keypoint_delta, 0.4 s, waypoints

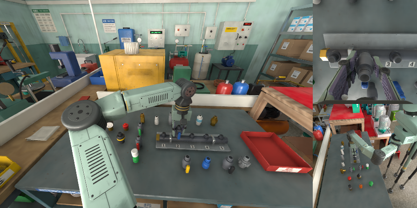R 115 439 423, 0 100 0, 100 0 -6, 34. Base. Camera 516, 0 54 84, 100 0 0

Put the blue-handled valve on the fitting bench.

R501495500509501499489501501 B500500500
